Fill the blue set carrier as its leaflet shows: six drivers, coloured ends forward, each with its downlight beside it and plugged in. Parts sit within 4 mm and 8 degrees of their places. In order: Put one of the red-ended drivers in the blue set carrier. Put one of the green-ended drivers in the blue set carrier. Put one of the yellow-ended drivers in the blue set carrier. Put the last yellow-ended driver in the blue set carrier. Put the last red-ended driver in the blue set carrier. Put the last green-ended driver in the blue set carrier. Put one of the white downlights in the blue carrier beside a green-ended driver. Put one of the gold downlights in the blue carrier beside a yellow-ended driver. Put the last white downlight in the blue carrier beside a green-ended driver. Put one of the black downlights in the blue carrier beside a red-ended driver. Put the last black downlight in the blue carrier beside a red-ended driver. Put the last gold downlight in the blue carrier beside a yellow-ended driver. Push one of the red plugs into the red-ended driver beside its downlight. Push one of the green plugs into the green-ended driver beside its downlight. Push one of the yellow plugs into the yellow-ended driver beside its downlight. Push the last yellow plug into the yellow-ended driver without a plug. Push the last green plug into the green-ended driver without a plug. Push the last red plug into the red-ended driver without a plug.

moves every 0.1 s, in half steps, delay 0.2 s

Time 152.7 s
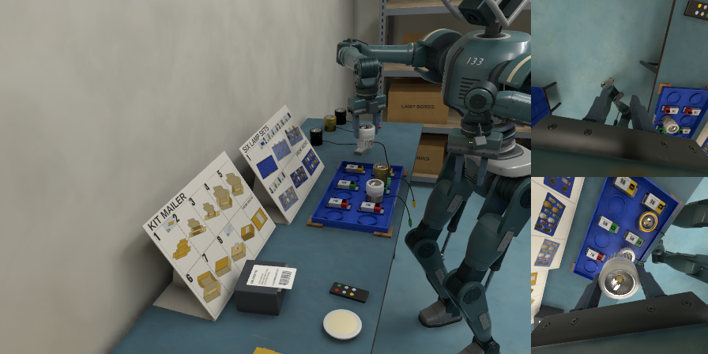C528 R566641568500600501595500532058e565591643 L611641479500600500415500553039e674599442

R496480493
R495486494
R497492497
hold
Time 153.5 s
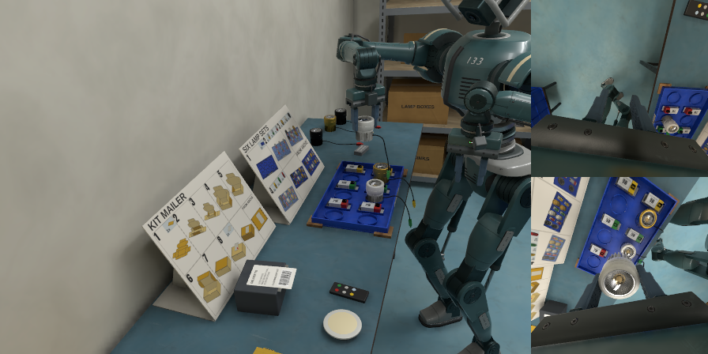C528 R564634566500600501595500532058e565587640 L611641479500600500415500553039e675599442

hold
hold
R500504500
R498510499500502500500
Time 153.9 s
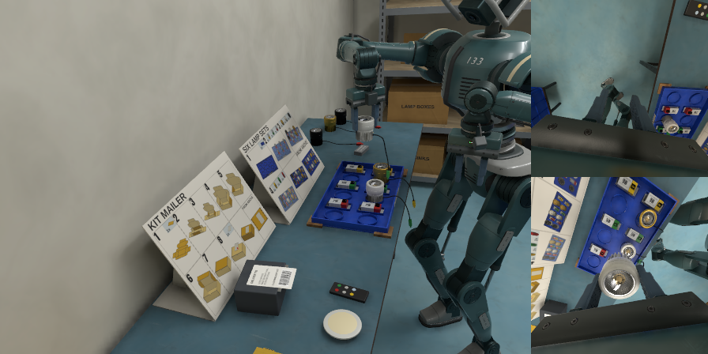C528 R564634566500600501595500532058e565587641 L611641479500600500415500553039e675599442

R498518501500504500500
R496524501500504500500
R496530501500504500500
R496532501500506500500
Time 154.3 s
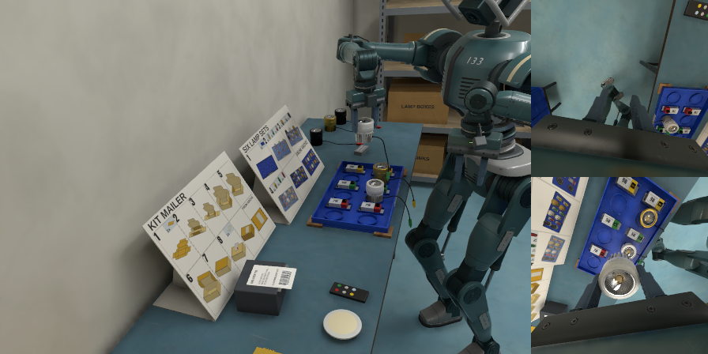C528 R564636566500600501595500530058e565588641 L611641479500600500415500553039e675599442

R496530501500506500500
R493528502500504500500
R491526504500504500500
R486522506
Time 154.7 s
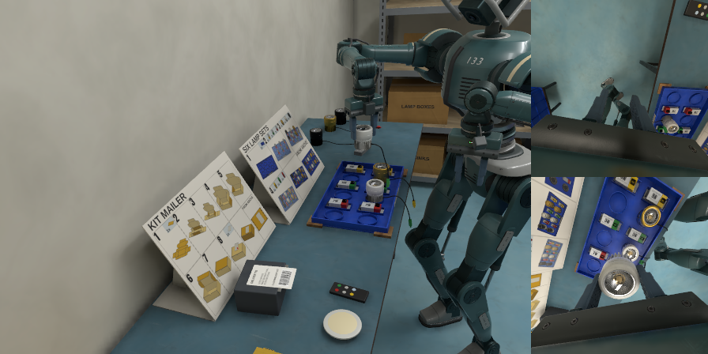C528 R563643566500600501596500527058e565592641 L611641479500600500415500553039e675599442

R479518508
R476514510
R474512511
R474514511
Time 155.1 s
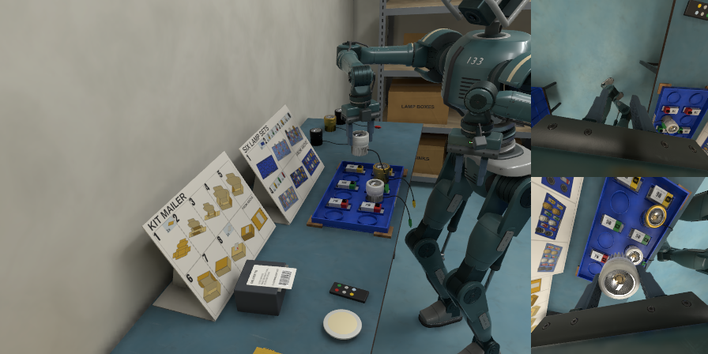C528 R559648567500600501597500525058e565594643 L611641479500600500415500553039e675599442

R476516510
R477516508
R479516508
R479518508
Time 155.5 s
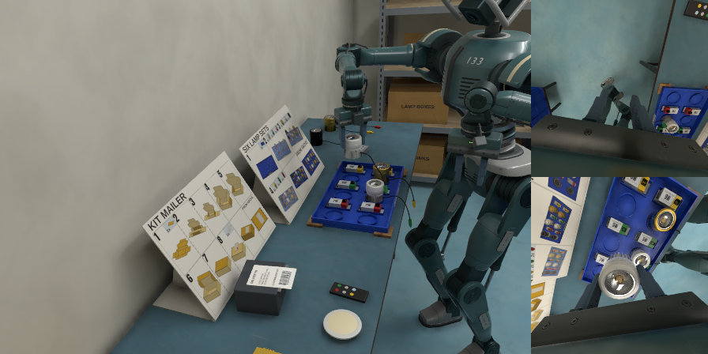C528 R554651570500600501597500525058e565596644 L611641479500600500415500553039e675599442

R479520508
R481520509
R481522507
R483522508
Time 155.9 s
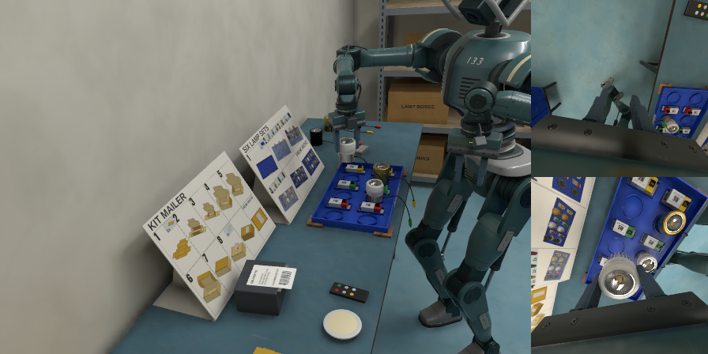C528 R550655571500600501597500525058e565598645 L611641479500600500415500553039e675599442

R483522508
R483524508
R484526506
R486526506
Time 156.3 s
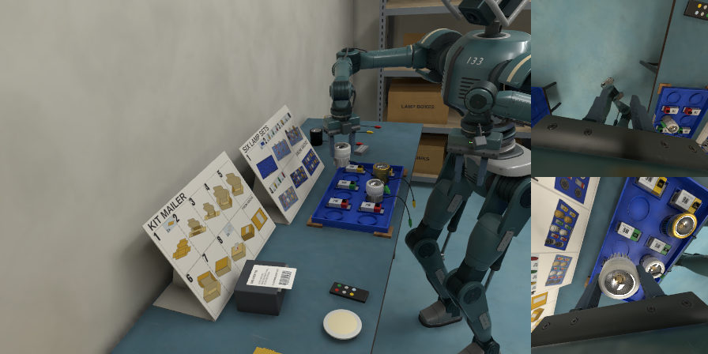C528 R546660573500600501597500525058e565600645 L611641479500600500415500553039e675599442

R488526507
R488526507
R490528505
R493528504
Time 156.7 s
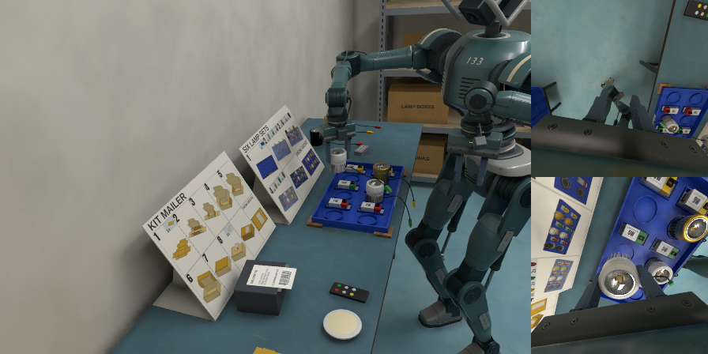C528 R543665574500600501597500525058e565603646 L611641479500600500415500553039e675599442

R493528502
R495530503
R497528503
R499526502
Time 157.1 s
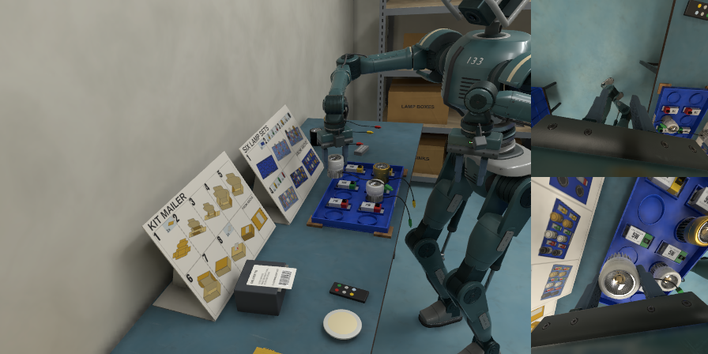C528 R541672575500600501597500525058e566606645 L611641479500600500415500553039e675599442

R502522501
R502520499
R503518497
R505520497
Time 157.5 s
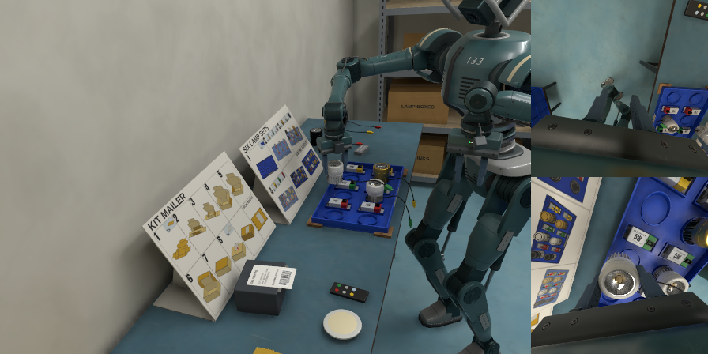C528 R541677576500600501597500525058e566609645 L611641479500600500415500553039e675599442

R507518498
R509518498
R509516496
R510516495
